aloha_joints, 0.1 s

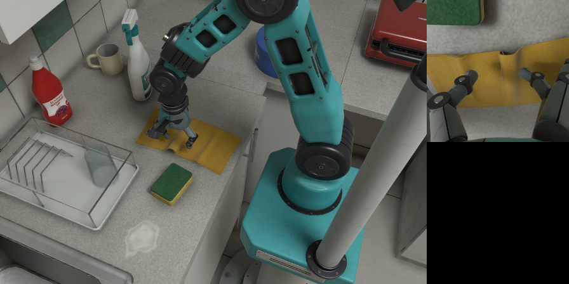R joints -5 19 129 0 32 11, 371 33 54, 0 0 -100, 100 -9 0, 50, tips 0 -33 122, 19 81 113, 0 32 123, -19 80 113. Camera 47 579 833, 24 -58 -78, -92 -39 0
[-0.095, 0.340, 2.253, 0.002, 0.553, 0.186, 0.47, 0.000, -0.033, 0.122, 0.019, 0.081, 0.113, 0.000, 0.032, 0.123, -0.019, 0.080, 0.113]

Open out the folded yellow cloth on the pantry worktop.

[-0.074, 0.388, 2.144, 0.003, 0.614, 0.165, 0.46, 0.000, -0.032, 0.122, 0.019, 0.085, 0.109, 0.000, 0.032, 0.123, -0.019, 0.084, 0.110]
